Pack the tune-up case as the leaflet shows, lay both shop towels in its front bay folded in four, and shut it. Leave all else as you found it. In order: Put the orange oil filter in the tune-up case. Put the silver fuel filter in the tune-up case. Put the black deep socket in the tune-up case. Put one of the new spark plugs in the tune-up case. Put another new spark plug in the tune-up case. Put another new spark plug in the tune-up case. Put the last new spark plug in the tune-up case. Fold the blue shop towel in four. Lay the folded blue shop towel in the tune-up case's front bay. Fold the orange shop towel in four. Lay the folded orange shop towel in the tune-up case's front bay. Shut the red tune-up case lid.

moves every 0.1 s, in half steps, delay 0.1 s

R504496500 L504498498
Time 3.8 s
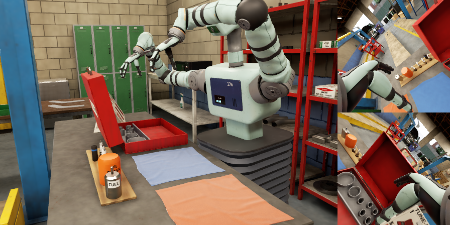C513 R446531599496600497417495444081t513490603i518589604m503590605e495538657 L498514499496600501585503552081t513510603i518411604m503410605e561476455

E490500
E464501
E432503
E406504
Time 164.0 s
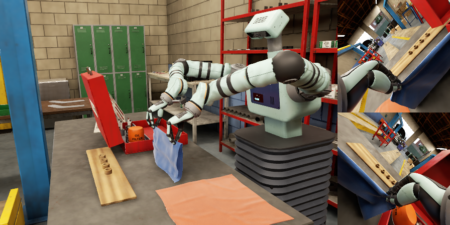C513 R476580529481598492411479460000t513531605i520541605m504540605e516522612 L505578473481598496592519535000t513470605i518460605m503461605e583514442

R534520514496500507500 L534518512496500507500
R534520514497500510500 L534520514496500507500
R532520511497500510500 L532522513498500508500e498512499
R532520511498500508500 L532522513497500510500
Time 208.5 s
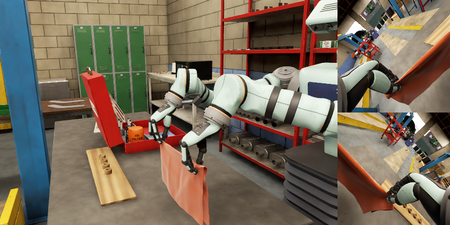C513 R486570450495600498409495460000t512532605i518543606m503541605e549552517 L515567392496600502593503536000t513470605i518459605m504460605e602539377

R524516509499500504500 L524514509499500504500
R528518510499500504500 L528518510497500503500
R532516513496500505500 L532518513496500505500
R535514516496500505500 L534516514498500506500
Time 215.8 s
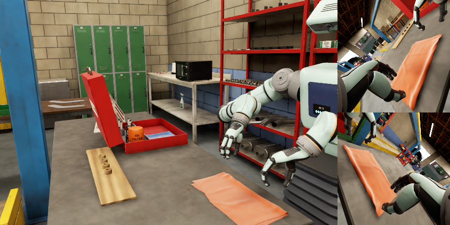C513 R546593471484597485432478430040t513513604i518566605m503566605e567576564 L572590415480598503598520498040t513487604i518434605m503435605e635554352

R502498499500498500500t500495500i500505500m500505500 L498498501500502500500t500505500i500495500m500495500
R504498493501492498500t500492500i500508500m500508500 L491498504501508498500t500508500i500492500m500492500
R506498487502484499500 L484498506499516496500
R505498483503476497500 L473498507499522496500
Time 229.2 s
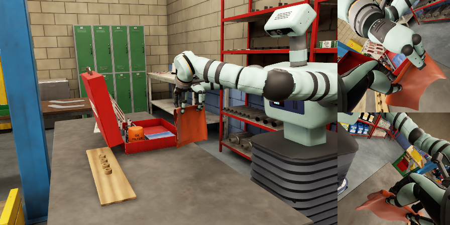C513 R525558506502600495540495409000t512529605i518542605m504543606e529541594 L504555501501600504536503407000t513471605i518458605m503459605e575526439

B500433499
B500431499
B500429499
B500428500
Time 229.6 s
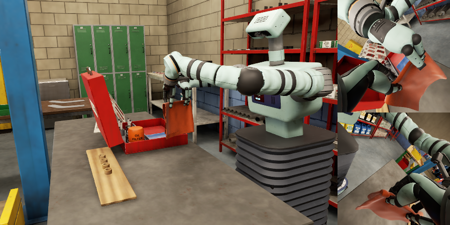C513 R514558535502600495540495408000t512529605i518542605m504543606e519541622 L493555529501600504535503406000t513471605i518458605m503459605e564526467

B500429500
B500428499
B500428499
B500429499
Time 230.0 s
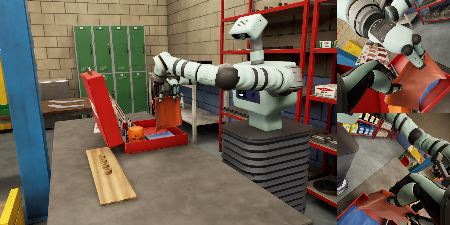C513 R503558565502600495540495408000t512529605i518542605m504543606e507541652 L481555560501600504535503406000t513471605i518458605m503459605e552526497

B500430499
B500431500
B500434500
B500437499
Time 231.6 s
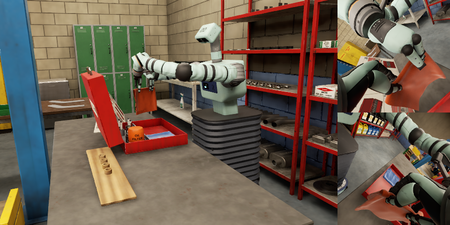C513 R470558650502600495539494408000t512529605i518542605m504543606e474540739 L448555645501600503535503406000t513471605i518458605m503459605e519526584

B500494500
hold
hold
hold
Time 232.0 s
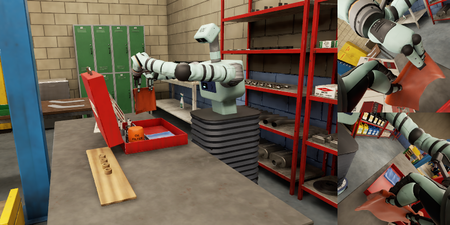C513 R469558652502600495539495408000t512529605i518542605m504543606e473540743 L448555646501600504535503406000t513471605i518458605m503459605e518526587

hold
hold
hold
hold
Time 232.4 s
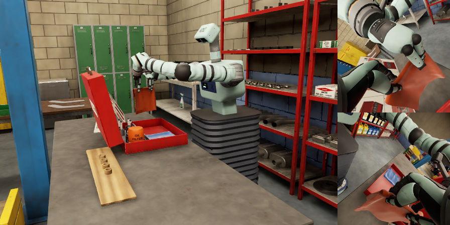C513 R469558652502600495539495408000t512529605i518542605m504543606e473541743 L448555647501600504535503406000t513471605i518458605m503459605e518526587

hold
hold
hold
hold
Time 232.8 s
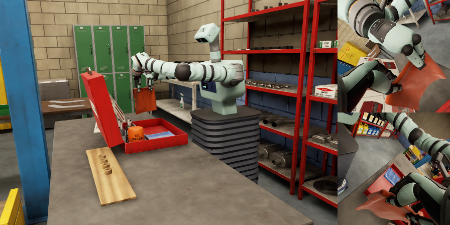C513 R469558652502600495539495408000t512529605i518542605m504543606e473541743 L448555646501600504535503406000t513471605i518458605m503459605e518526587

hold
R502498499 L502498499
R501506498 L503506497
R501518498 L501516496
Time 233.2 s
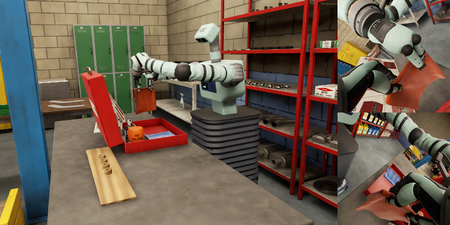C513 R469558652502600495539495408000t512529605i518542605m504543606e473541743 L448555646501600504535503406000t513471605i518458605m503459605e518526587

R501528496500498500500 L499526496500498500500
R501532496 L499534496
R499534496 L499534496
R501534496 L502534494
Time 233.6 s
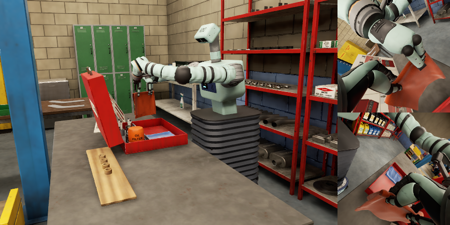C513 R469565651502600495540494409000t512529605i518542605m504543606e474545743 L447562646501600504535503407000t513471605i518458605m503459605e518530587

R504532495 L503532490500498500500
R505530489 L505530489
R506528485500498500500 L506526485
R507522481 L508524479
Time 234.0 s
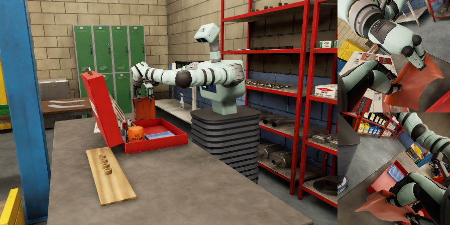C513 R469573649502600495540495409000t512529605i518542605m504543606e474550742 L447570644502600504536503407000t513471605i518458605m503459605e518535585

R511516474 L511516474
R514510471 L514510471
R515504467 L515504467
R516500465 L516502463
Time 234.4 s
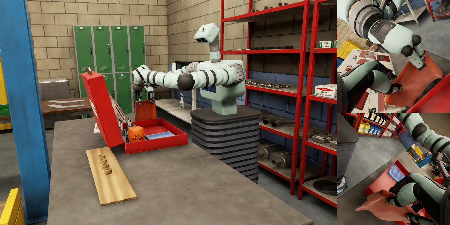C513 R471577644503600495541495409000t512529605i518542605m504543606e474553738 L449574638501600504536503407000t513471605i518458605m503459605e520538580

R518498464 L516500463
R518498464 L516498463
R516498465 L518498465
R516498465 L515498467
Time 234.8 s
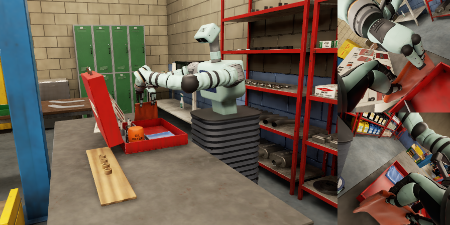C513 R474577635503600495541495409000t512529605i518542605m504543606e473553730 L452574630501600504536503407000t513471605i518458605m503459605e524539574

R516498471 L514498471
R512496478 L512498478
R507496489 L507496489
hold
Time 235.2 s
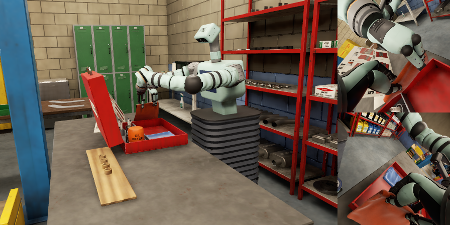C513 R476577629502600495541495409000t512529605i518542605m504543606e473553724 L455574624501600504536503407000t513471605i518458605m503459605e528540569

hold
hold
hold
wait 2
R506502493501500502500 L506502493501500502500e504500495
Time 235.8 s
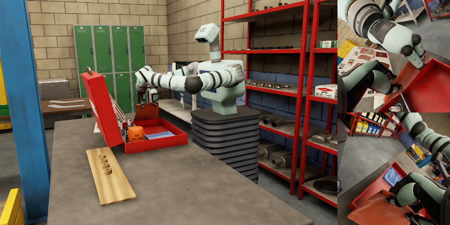C513 R476577629502600495541495409000t512529605i518542605m504543606e473553724 L455574624502600504536503407000t513471605i518458605m503459605e528540569

R511508484503500503500 L509508484503500503500
R514512479504500501500 L512512478504500501500
R513516476504500501500 L513516475506500502500
R512518478505500504500 L511518476506500502500
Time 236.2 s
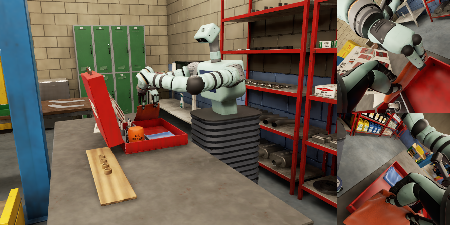C513 R477580626502600497541497409000t512529605i518542605m504543606e473553721 L456576621500600505536505407000t513471605i518458605m503459605e530541566

R512518480507500504500e506510471 L510520480506500502500
R512520480507500504500 L510520480507500504500
R513522481507500504500 L510522480507500504500
R511522482507502504500 L509522482507500504500
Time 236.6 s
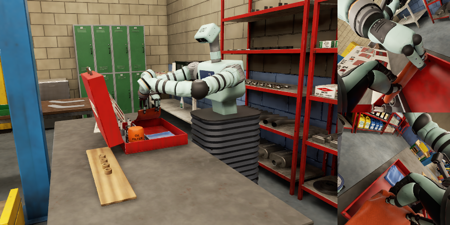C513 R479585622499600502541502409000t512529605i518542605m504543606e474555714 L458582616498599511536511407000t513471605i518458605m503459605e535546562

R511522482508502502500 L509522482507500504500
R511522482506500502500 L509522482508500502500
R511520482505500504500 L509522484508500502500
R511520484507500504500 L509522484505500504500
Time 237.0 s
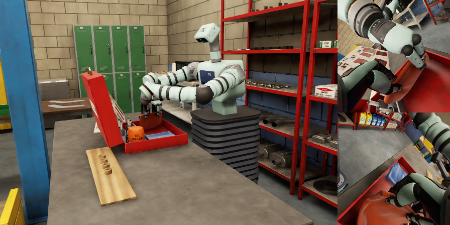C513 R481591617498600508540508409000t512529605i518541605m504543606e475555708 L460587611496599517536517408000t513471605i518458605m503459605e539551559

R508520486507500504500 L507520483505500504500
R510520486505500504500 L507520483508500502500
R509520488505500504500 L508520486508500502500
R507518489507500504500 L508518488505500504500
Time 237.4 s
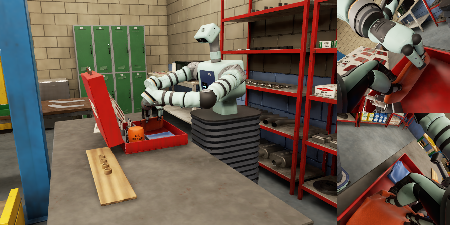C513 R483596614495599513540514410000t512529605i518541605m504543606e477556703 L461593607494597522535523409000t513471605i518458605m503459605e543557558

R508518488505500504500 L506518487505500504500
R508518488506500502500 L506518487505500504500
R509518488506500502500 L508518488506500502500
R509514490503500503500 L507516489504500501500
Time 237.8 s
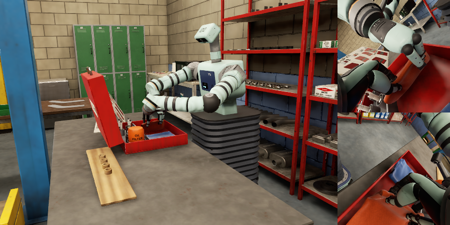C513 R484601611493598519540520410000t512529605i518541605m504543606e479557698 L462598604492596527535528410000t513471605i518458605m503459605e547561557

R506514491503500503500 L505514491503500503500
R506514493 L504514493
R506512493502500501500 L504514493502500501500
R506512493502500501500 L504512493502500501500
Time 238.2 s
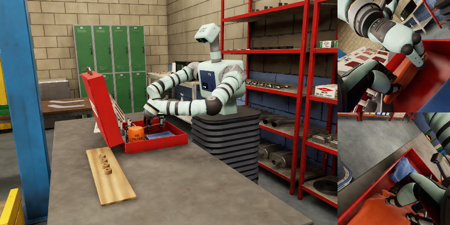C513 R485605608492597521540523411000t512529605i518541605m504543606e481558694 L463602602491595529534531411000t513471605i518458605m503459605e549564557

R506510493 L504510493
R506508493 L504508493
R506506493 L504504493500500500500
L503500497
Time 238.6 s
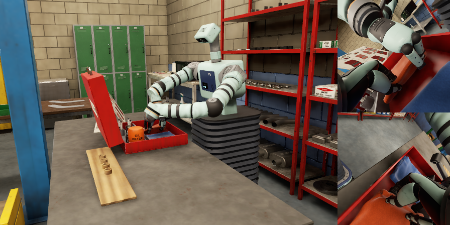C513 R485608606492597522540524411000t512529605i518541605m504543606e483559691 L464605599490595531534532412000t513471605i518458605m503459605e550566557

hold
hold
R501496502t502514496i498491497m500495498 L502496501m501503498
R504494501t501507498i499499499m500502499 L502494501t500493498i500501500m500496500
R504492499t501494500i500514502m500511500 L502490499t500506499i500488501m500487501
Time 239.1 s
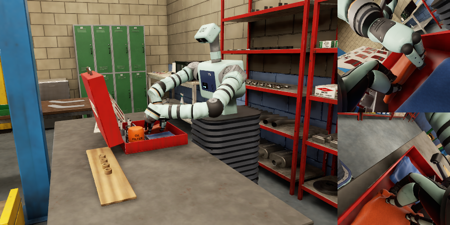C513 R486609605492597522540524411000t512529605i518542605m504543606e483559690 L464606599491595531534532412000t513471605i518458605m503459605e551566557

R503488497t501485499i500523501m500520501 L503488497t500514499i500480500m500479500
R504486495t501483499i500523500m500516500 L504486495t500517500i500480500
R506486493t500488499m500512499 L506484493t500512500i500485499m500488499
R506484491m500507499 L506484491t500505500m500494500
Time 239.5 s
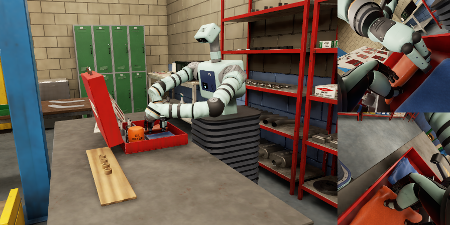C513 R486607604492597522540524411028t513518605i518558607m503559607e484558689 L465604597490595531534532412027t513481605i518442606m503441605e551565556

R507482489 L507482489
R506478491496500499500 L506482493498500499500
R504476495492500498500 L503484497496500499500
R502472499490500497500 L502482499493500496500
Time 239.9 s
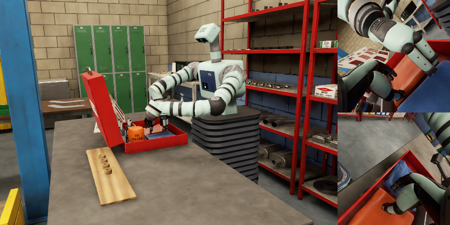C513 R488604601492597521540523411040t513513604i518565605m503566606e484556687 L466601595490595530534532412038t513486605i518435605m503436605e552563554

R502468501489500495500 L504480499491500495500
R503462503487500494500 L504476499492500498500
R504456507485500494500 L502474499492500498500e491474495
R504452509485500494500 L501472502491500495500
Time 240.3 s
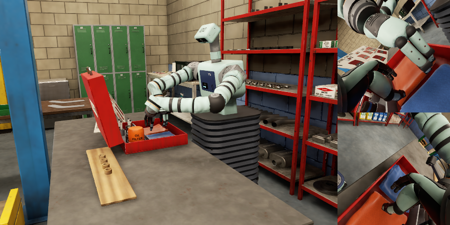C513 R488597600495599513540514410040t513513604i518565605m503566606e482555690 L466597594493597525535526410038t513486605i518435605m503436605e552560553

R502452515485502494500 L500470506491500495500
R498452522485504494500 L498468508489500495500
R494454531487508494500 L498464508489500495500
R488460544491516495500 L498462508488500497500
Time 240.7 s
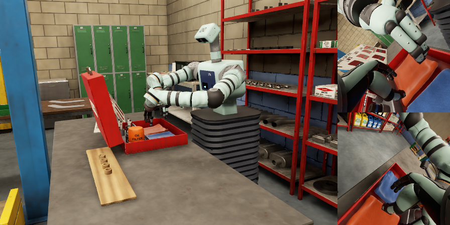C513 R488586602499600501539501408040t513513604i518565605m503566606e479554697 L466591594496598517536518408038t513486605i518435605m503435605e549553552

R484464558492524498500 L500464506488500497500
R481468563494530498500 L504464499491496495500
R478472565495530496500 L508466494493492496500
R476470564494528498500e490496568 L514470487494486498500
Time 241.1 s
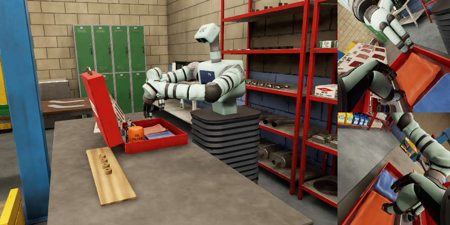C513 R484578613501600494523494403040t513513604i518565605m503566606e474553711 L466583594499600509538509408038t513486605i518435605m503435605e547546552

R476466564496528499500e492492566 L516476479496482499500
R476460566494528498500 L518480478499480498500
R475456570494528500500 L518482478499480498500
R474452572494530500500 L518484480496480499500
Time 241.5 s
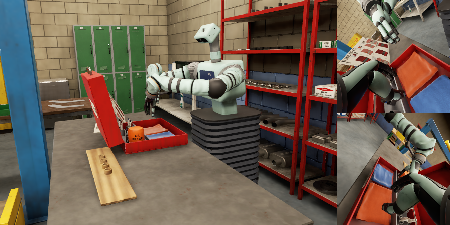C513 R478571628500599489501489401040t513513604i518565605m503566606e472550727 L470578589499600506549506413038t513486605i518435605m503435605e552542548

R472450573494530500500 L518484480498480499500
R471450575494528500500 L520486479499478498500
R469450575494528500500 L520488479499478498500
R469450576493528502500 L518488480500480500500
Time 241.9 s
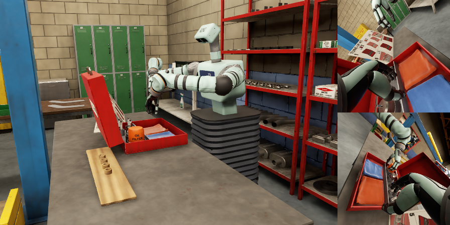C513 R470560645496599483479483404040t513513604i518565605m503566606e474543745 L474575584500600504563504422038t513486605i518435605m503435605e559538545

R467448576493528502500e527470569 L520488481500480500500
R467450576495528503500e532472567 L524488482500480500500
R469450576495526503500 L528490483500480500500
R468450578495524505500 L529490483500480500500
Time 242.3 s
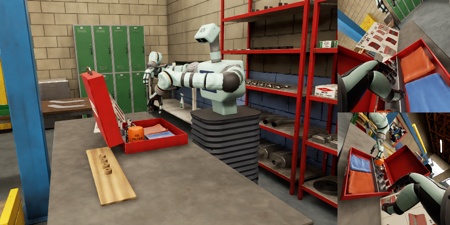C513 R462549662490597479459477412040t513513604i518565605m503566606e480536762 L479573579499600504575504433038t513486605i518435605m503435605e566535542

R468452580495524505500 L531490486501478498500
R468452580495524505500 L534490489501478498500
R466454578495524505500 L537492487500480500500
R466458578497522503500 L538492490500482500500
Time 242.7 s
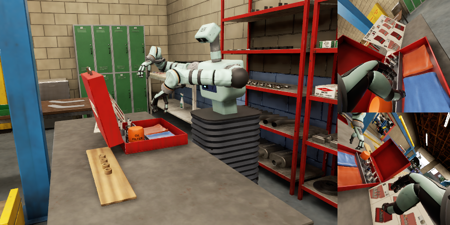C513 R454539680483596477444471422040t513513604i518565605m503566606e492527777 L487572575499600504585503447038t513486605i518435605m503435605e575530540

R466458578496520505500 L538492490500482500500
R466458578496520505500e561462535 L538492492500482500500
R468458578496520505500 L539492494500482500500
R469462575496518505500 L538494496501482498500
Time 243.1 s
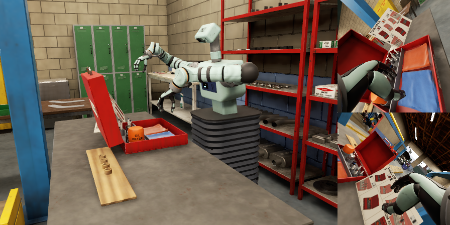C513 R446529698476594477434467433040t513513604i518565605m503566606e506518786 L496570572497600504591504460038t513486605i518435605m503435605e585525539

R473464569496516505500e586406503 L540496496501484498500
R478468558498514506500e557440497 L536498495500486500500
R482474549499510504500 L530498498500488500500
R486484536499508502500 L521498499501492498500
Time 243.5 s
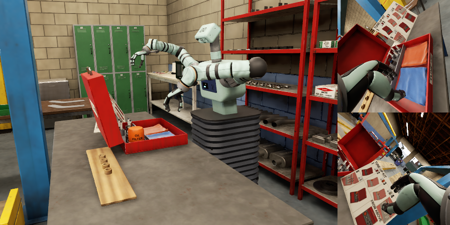C513 R439521714470593478427462442040t513513604i518565605m503566606e524501788 L505570571497600504596504472038t513486605i518435605m503435605e594520540

R491488525 L513498499501496498500
R497494512500502500500 L508498500500498500500
hold
R504496501
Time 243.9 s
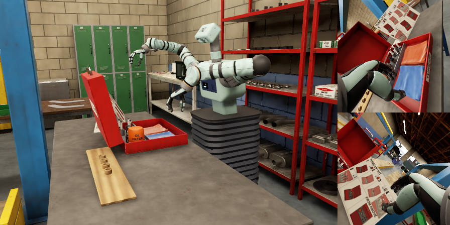C513 R436519719468592478426462445040t513513604i518565605m503566606e527499788 L508570571497600504597503476038t513486605i518435605m503435605e597518541

L502496501
hold
hold
hold
hold
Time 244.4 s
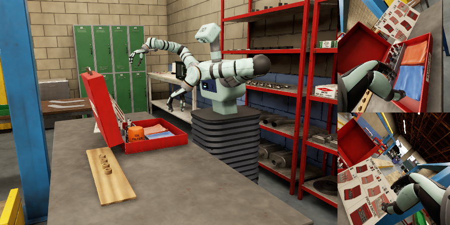C513 R436519719468592478426462445040t513513604i518565605m503566606e527499788 L508570571497600504597503476038t513486605i518435605m503435605e597518541

R504498501
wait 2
R501498502
B501503500
B502509500
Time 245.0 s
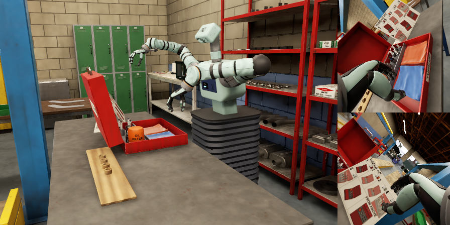C513 R436519720468592478426462445040t513513604i518565605m503566606e527499788 L508570571497600503597503476038t513486605i518435605m503435605e597518541

B503515500
B504522500
B505528501
B506534501
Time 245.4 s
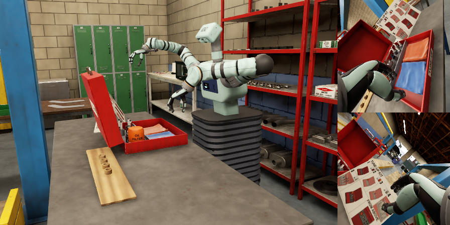C513 R437519712468592478426462445040t513513604i518565605m503566606e528499781 L509570564497600503597503476038t513486605i518435605m503435605e598518535

B507539501
B509544501
B510549501
B510554501
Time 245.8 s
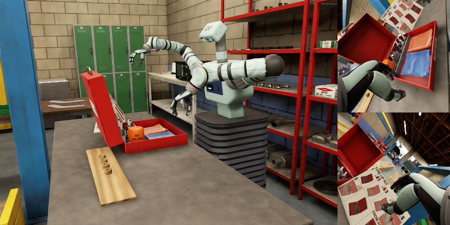C513 R441519693468592478426461445040t513513604i518565605m503566606e530499764 L513570545497600503597503476038t513486605i518435605m503435605e602518518

B511558501
B512561501
R505496497 B512564501
B512566501
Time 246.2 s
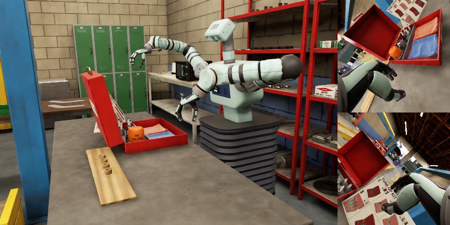C513 R445519666468592478426462445040t513513604i518565605m503566606e535499738 L518570518497600503597503477038t513486605i518435605m503435605e607518492

B513567501
B513569501
B513570501
B513570501
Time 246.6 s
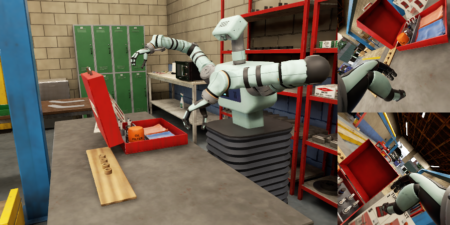C513 R451519635468592478426462445040t513513604i518565605m503566606e540499708 L524570487497600503597503477038t513486605i518435605m503435605e613518462

B513568502
B513567502
B512566501
B512564501
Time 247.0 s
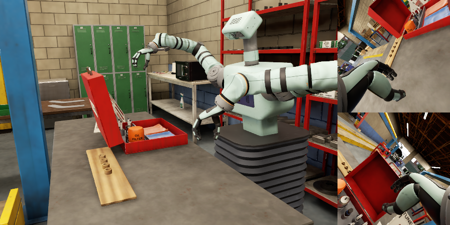C513 R457519603468592478426462444040t513513604i518565605m503566606e545499677 L531570456497600504597503477038t513486605i518435605m503435605e619518431

B512561501
B511557501
B510553501
B509548501
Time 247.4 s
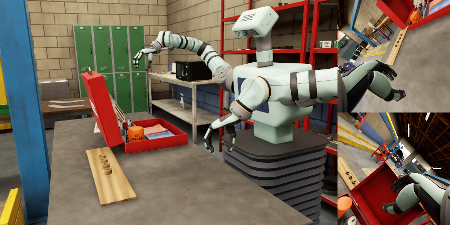C513 R462519576469592478427462444040t513513604i518565605m503566606e550499649 L536570429497600504597503478038t513486605i518435605m503435605e625518404

B508543501
B507539501
B506533500
B505527500
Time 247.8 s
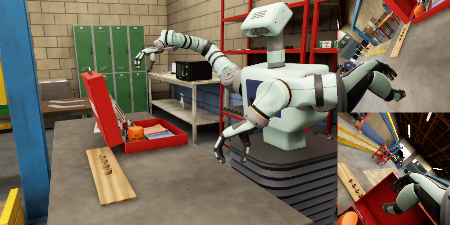C513 R466519557469592478427462444040t513513604i518565605m503566606e554498629 L540570410497600504597503478038t513486605i518435605m503435605e629518384

B504521500
B503514500
B502508500
hold
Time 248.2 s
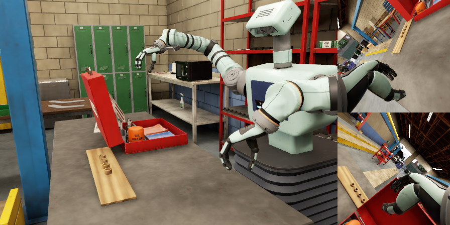C513 R467519548469592478427462444040t513513604i518565605m503566606e556499620 L542570401497600504597503478038t513486605i518435605m503435605e631518374

hold
hold
hold
hold
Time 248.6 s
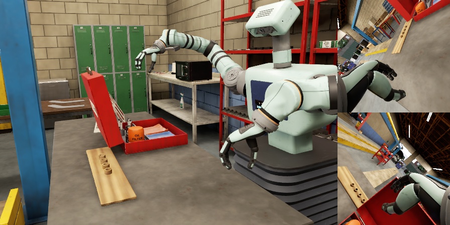C513 R467519549469592478427462444040t513513604i518565605m503566606e556498619 L542570402497600503597503478038t513486605i518435605m503435605e631518373

E499500
E486493
E459478
E426459
